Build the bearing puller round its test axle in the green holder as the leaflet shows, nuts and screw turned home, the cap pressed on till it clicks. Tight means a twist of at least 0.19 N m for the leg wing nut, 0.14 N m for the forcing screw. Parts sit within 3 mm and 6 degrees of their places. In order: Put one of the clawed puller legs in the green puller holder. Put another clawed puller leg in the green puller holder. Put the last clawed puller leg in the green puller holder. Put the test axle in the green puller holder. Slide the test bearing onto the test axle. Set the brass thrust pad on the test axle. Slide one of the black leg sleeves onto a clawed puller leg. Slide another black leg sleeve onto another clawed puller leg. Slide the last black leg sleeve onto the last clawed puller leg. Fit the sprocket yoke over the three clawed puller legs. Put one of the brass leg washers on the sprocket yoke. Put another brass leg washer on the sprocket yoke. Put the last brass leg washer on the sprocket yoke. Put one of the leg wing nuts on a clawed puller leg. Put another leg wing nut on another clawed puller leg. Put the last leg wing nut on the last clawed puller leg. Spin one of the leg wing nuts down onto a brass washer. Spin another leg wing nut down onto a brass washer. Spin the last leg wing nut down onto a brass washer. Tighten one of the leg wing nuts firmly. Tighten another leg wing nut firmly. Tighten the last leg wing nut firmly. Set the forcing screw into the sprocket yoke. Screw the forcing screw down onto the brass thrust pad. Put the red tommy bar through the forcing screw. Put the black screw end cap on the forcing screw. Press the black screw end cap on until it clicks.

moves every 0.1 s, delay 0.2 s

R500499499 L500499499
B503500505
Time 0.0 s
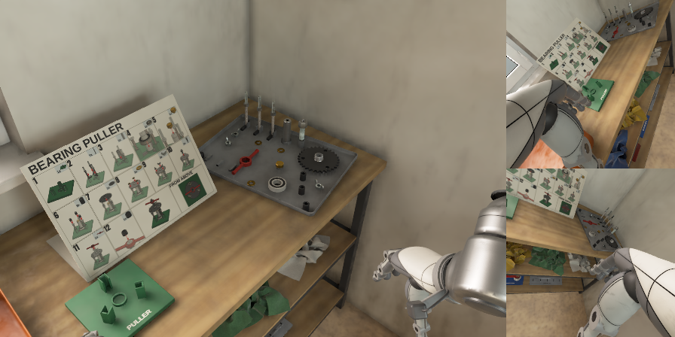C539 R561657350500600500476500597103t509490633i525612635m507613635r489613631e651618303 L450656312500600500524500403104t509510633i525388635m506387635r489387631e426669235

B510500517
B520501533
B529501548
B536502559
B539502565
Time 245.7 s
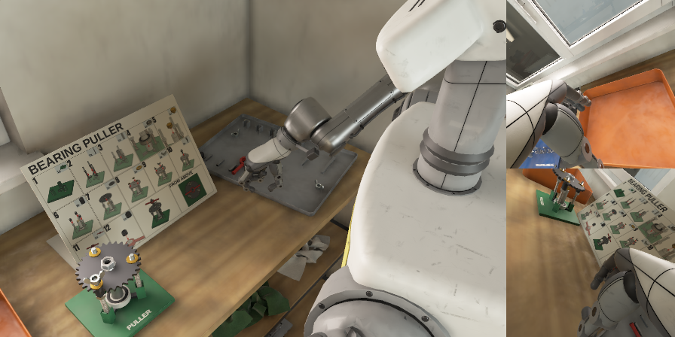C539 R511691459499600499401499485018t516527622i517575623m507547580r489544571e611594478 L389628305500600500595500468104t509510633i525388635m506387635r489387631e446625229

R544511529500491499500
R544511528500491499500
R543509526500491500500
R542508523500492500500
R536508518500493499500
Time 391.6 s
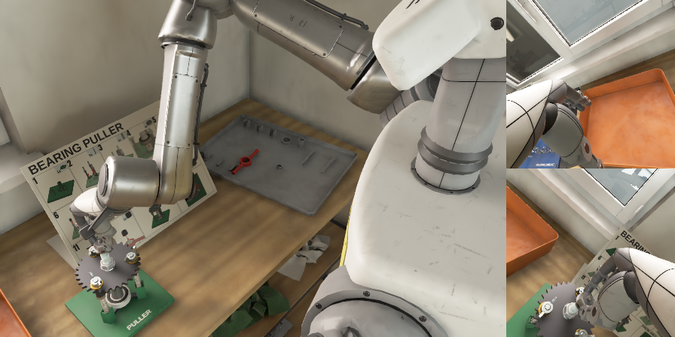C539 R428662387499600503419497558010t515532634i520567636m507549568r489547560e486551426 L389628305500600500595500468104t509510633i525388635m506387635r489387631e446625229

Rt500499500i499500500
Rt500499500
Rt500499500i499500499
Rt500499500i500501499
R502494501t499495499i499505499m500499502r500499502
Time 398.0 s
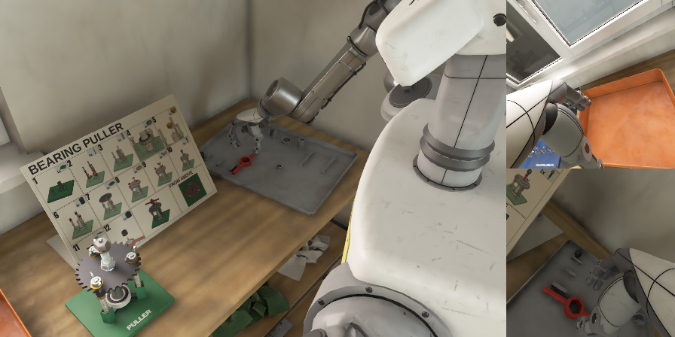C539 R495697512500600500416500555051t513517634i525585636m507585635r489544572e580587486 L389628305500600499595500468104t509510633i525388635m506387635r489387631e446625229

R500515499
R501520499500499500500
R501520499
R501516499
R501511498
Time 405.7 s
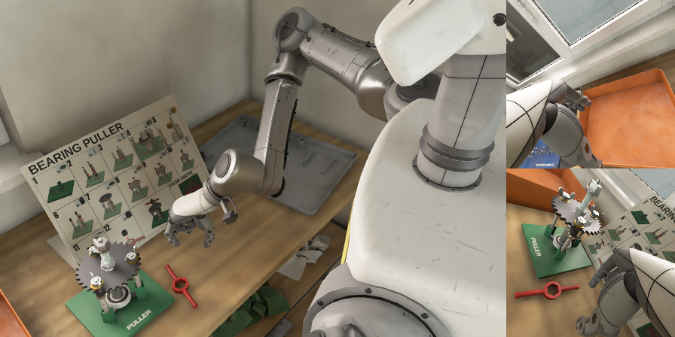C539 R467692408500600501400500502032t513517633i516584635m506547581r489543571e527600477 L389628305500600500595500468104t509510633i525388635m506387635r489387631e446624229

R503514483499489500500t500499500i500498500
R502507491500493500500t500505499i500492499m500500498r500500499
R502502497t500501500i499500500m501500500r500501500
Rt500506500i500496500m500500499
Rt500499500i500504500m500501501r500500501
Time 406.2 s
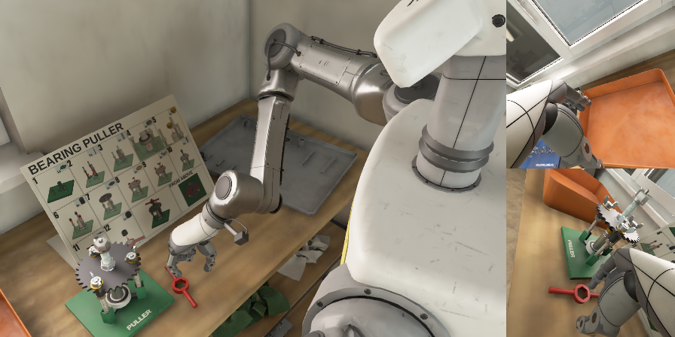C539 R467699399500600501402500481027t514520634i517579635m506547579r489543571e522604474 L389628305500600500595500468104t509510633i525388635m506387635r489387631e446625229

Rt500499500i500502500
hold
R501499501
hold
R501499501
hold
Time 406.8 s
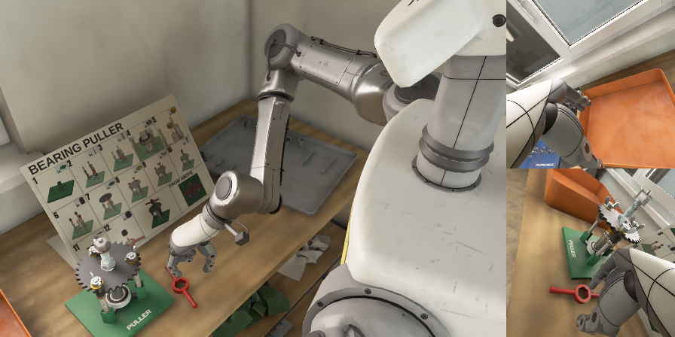C539 R467699400500600501402500482029t514520634i516582635m507547580r489543572e523604475 L389628305500600500595500468104t509510633i525388635m506387635r489387631e446625229

hold
R501500500
R501504500
R501510500499500500500
R501515501
R501518501
R501516500e500514497
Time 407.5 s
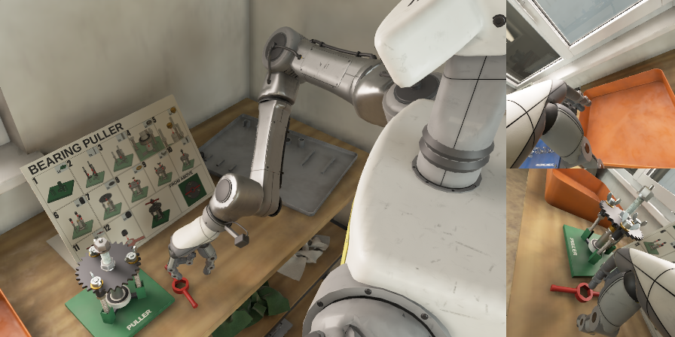C539 R467703400500600500402500482029t514520634i516582635m507547580r489543572e523608474 L389628305500600500595500468104t509510633i525388635m506387635r489387631e446625229

R501512500e499510497
R502507502e500504499
R505502505e504500502
R507500508e508499504
R507500508e509499505
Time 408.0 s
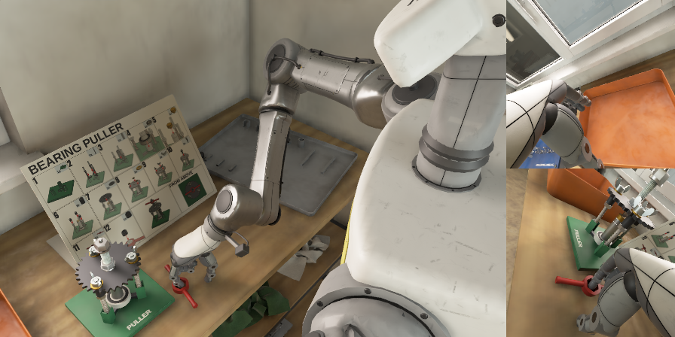C539 R468709401500600500402500482029t514520634i516582635m507547580r489543572e524612474 L389628305500600500595500468104t509510633i525388635m506387635r489387631e446624229

R507499508e508499504
R506499509e507497504
R506499508e507497504
R506499508e507497504
R505496506e505495503
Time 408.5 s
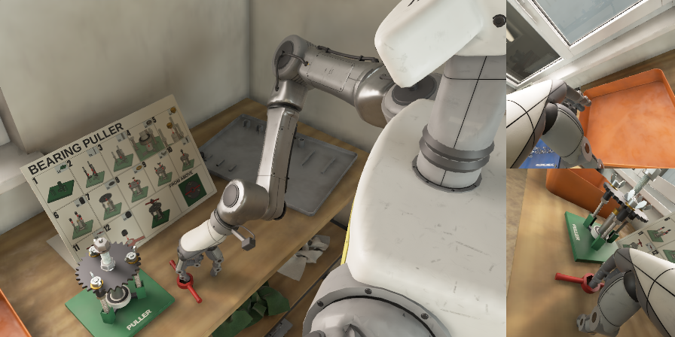C539 R471709405500600500402500481029t514520634i516583635m507547580r489543572e529611477 L389628305500600500595500468104t509510633i525388635m506387635r489387631e446625229

R502489502e501491502
R496483498e494486500
R487481496e487484497
R483482495e485484496
R483486496e487488496
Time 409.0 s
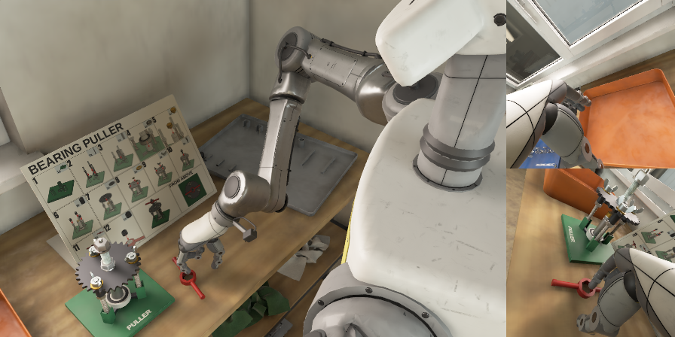C539 R469703406500600500402500482029t514520634i516582635m507547580r489543572e528605477 L389628305500600499595500468104t509510633i525388635m506387635r489387631e446624229

R489492497e490494496
R496496499e495497498
Re498499499
R501499500
hold
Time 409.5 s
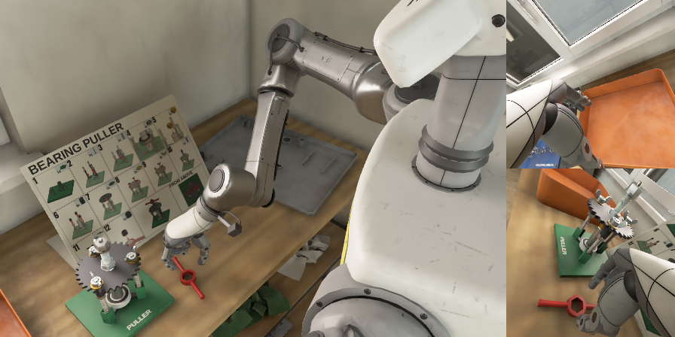C539 R464699405500600500402500482029t514520634i516582635m507547580r489543572e524602476 L389628305500600500595500468104t509510633i525388635m506387635r489387631e446624229

Rt500499501i500501501m500500501
Rt499493501i501508501m500500512
Rt497485502i503515502m499509534
Rt496476499i507524499m499540549
Ri506518499m501562540
Rt498486497i505512498m501553519
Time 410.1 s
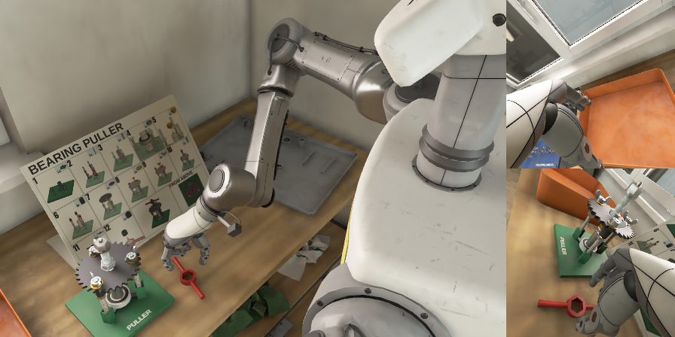C539 R464699404500600500402500482048t511508636i518595637m505550606r489543572e524602476 L389628305500600500595500468104t509510633i525388635m506387635r489387631e446624229

Ri503506499m501526504
Rm500509499
hold
R501492500t501506501i500495501m500497500
R501480500t501510501i500491501m500492500
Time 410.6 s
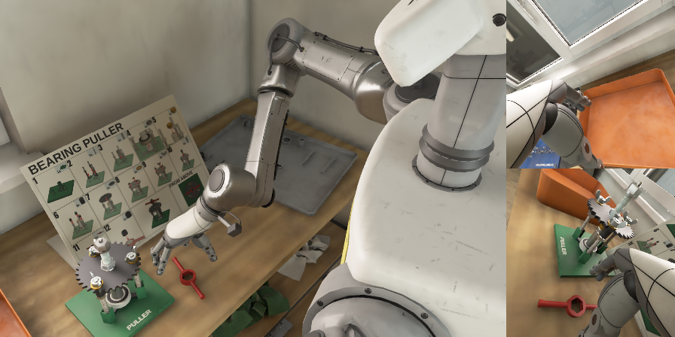C539 R464699405500600500402500482103t509491633i525612635m507611636r489543572e524602476 L389628305500600500595500468104t509510633i525388635m506387635r489387631e446624229

R501470500500499501500t502512501i500489500m500489500e500473502
R501466500500495500500t502511500i501490499m500489500
R501469500500490500500t502510500i500491500m500490500
R501476499500485500500t502510500i500491500m500490500
R500486499500484500500t502510500i500490500m500489500
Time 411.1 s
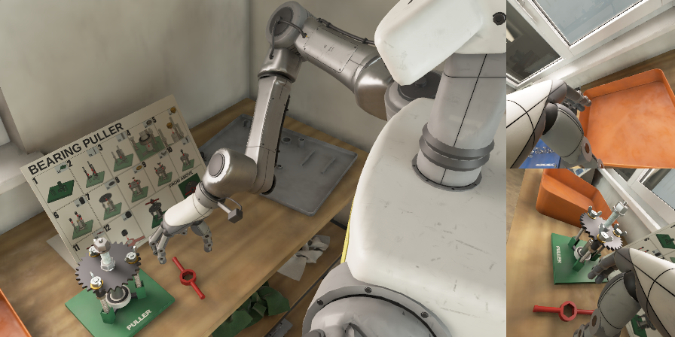C539 R464686405499600500403499476077t511505634i526598635m506599635r489543572e526588477 L389628305500600500595500468104t509510633i525388635m506387635r489387631e446624229

R499497500500485500500t501503500i500491500m500495500
R500513500500489500500t500503500i500496500m500495500
R501532500t500499500i500499500m500499500
R501538500t500505500i500498500m500496500r500500499
R501532500t500501500i500498500m500499500r500500499e495529497
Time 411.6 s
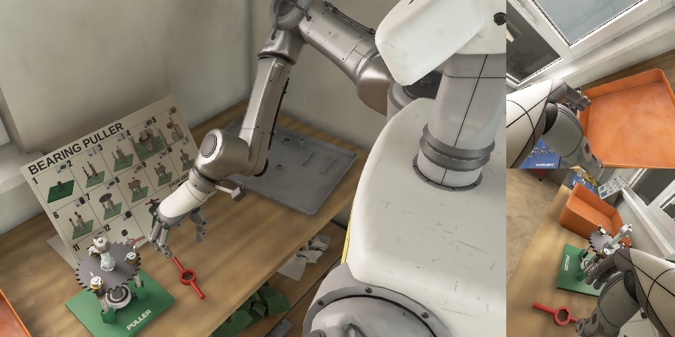C539 R463686404499600500412500453056t513514634i525586636m506587635r489543572e526588477 L389628305500600500595500468104t509510633i525388635m506387635r489387631e446624229

R502521500i500499500r499500500e497518498
Rt500501500m501500500r500500501e499509499
R502501500500500500500t500501500m500499500
R501499500
hold
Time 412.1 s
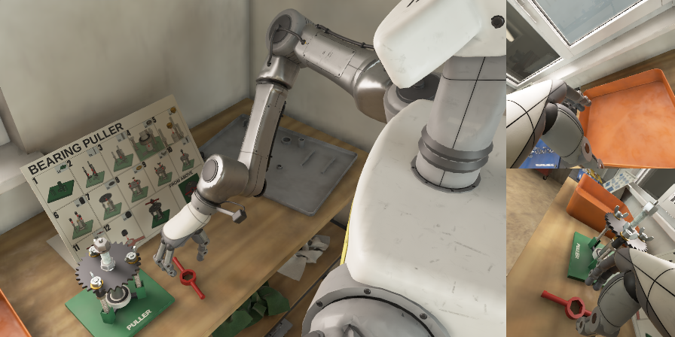C539 R463698404500600500412500453052t513516634i525585636m507585635r489543571e525597476 L389628305500600500595500468104t509510633i525388635m506387635r489387631e446624229

R501503500500497500500
R501511500500491500500
R501517500500489500500
R501520500500492500500
R501518500500496500500
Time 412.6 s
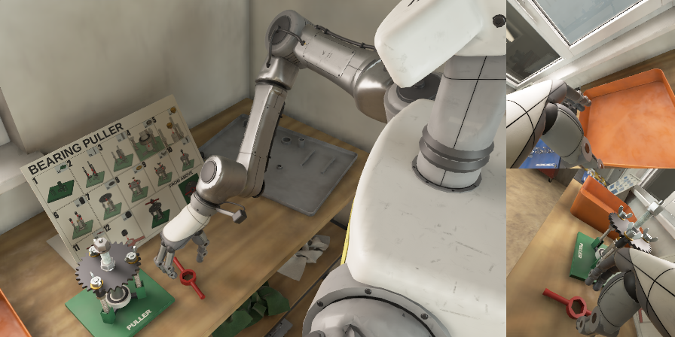C539 R463702404500600500416500446051t513517634i525585636m506584635r489543572e524599476 L389628305500600500595500468104t509510633i525388635m506387635r489387631e446625229

R502514501
R502508500
hold
R501500500
Rm501501500
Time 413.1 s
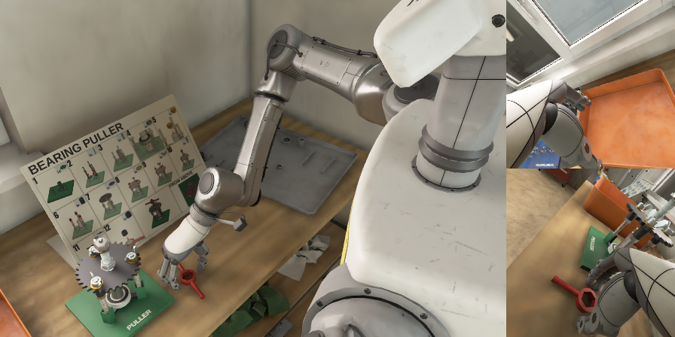C539 R464709404500600500419500441051t513517634i525585635m506584635r489543572e524605475 L389628305500600500595500468104t509510633i525388635m506387635r489387631e446625229

hold
Rt501503500i500496500m500497500
Rt501505500i500495500m500495500
Ri500495500
R501500500t501504500i500495500m500495500
Rt501504500i500494500m500495500
Rt501504500m500495500
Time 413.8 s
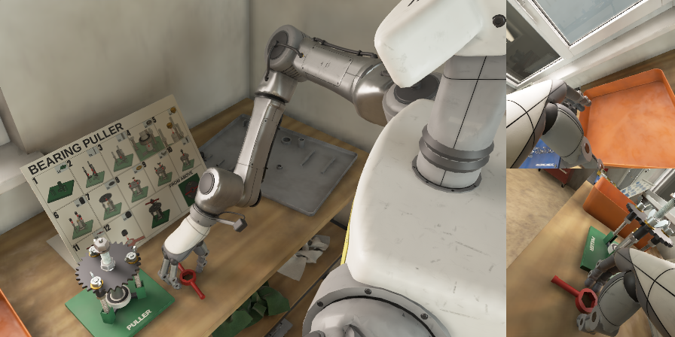C539 R463709404500600500419500441043t514521634i526581636m507579635r489543572e524605475 L389628305500600500595500468104t509510633i525388635m506387635r489387631e446625229

Rt501504500i500494500m500495500
Rt500499500i500494500m500495500
Ri500494500m500500499
Ri500493500m500501500
Ri500493500
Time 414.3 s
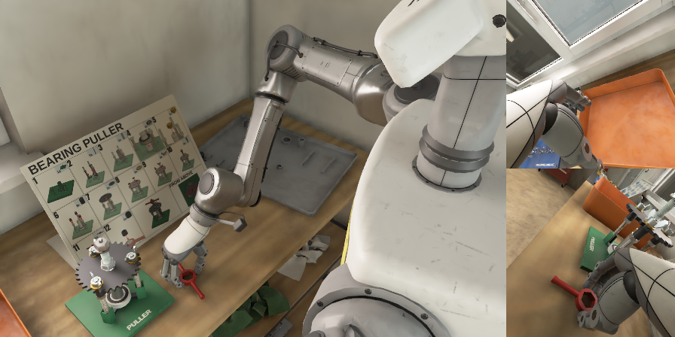C539 R463709404500600500419500441034t514523634i526573636m507573636r489543572e524605475 L389628305500600500595500468104t509510633i525388635m506387635r489387631e446625229

Rt500503500i500497499m500499500
Rt501509499i499497498m500497499r500500498
Rt501513498i499495498m500495498r500500497
Rt501513497i499494498m500495498r500500497
R501499500t501512497i499492498r500500497
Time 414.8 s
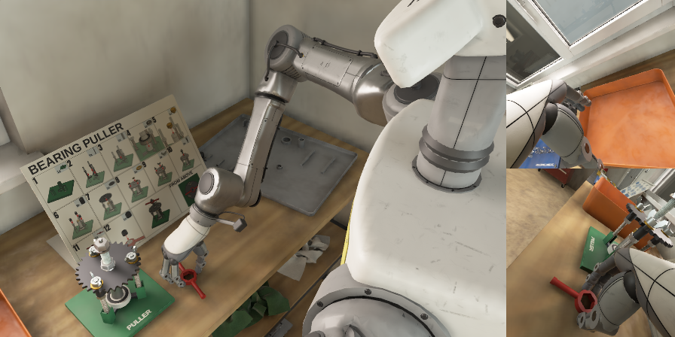C539 R463709404500600500419500441032t514523634i526571636m507573635r489543571e524605475 L389628305500600500595500468104t509510633i525388635m506387635r489387631e446625229

Rt501512498m500495499r500500497
Rt501511498r500500497
Rt501512498r500500497
Rt501512498r500501497
Rt500508499i499494499m500497499r500501497
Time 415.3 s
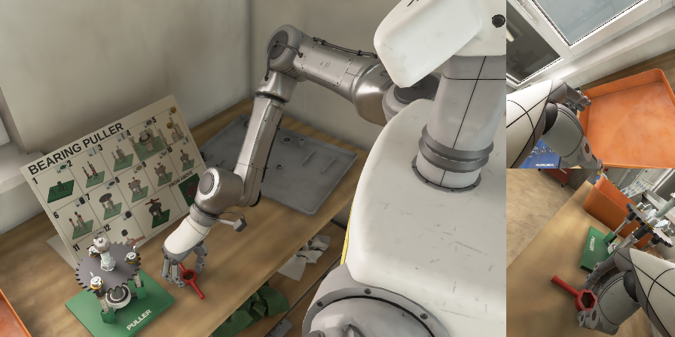C539 R463709404500600500419500441031t514524634i526571636m507572635r489543566e524605475 L389628305500600500595500468104t509510633i525388635m506387635r489387631e446625229

Rt500508499r500501497
Rt500509498r500501498
Rt501509498
Rt501509498r500502499
R501497500
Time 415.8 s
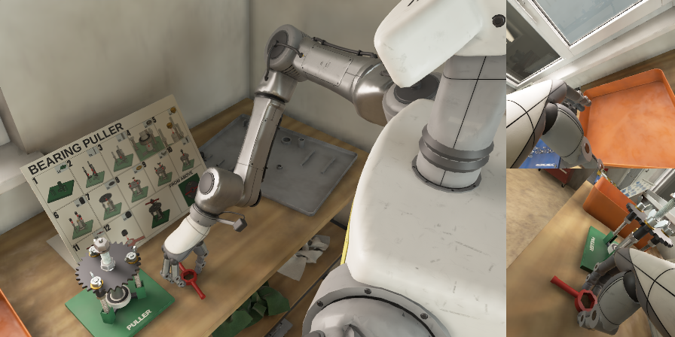C539 R463709404500600500419500441031t514524634i526571636m507572635r489545561e524605475 L389628305500600500595500468104t509510633i525388635m506387635r489387631e446625229

R501494501
R502490501
R502486501
R502485502
R502486501t501510498i499493498
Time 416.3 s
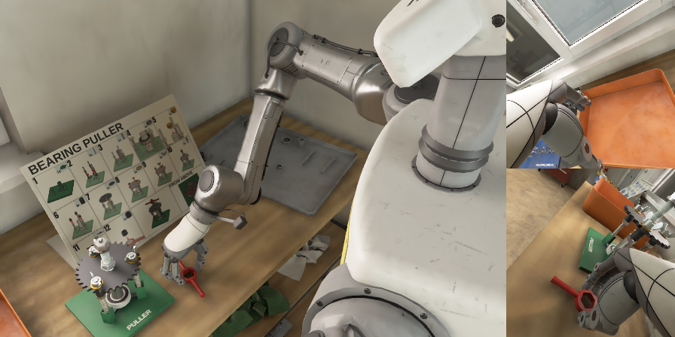C539 R464706404500600500419500441031t514524634i526571636m507572635r489547561e524601476 L389628305500600500595500468104t509510633i525388635m506387635r489387631e446625229

R502490501t501511498m499496499
Rt501512498i498492498
Rt501512498
Rt501512498
Rt501512498
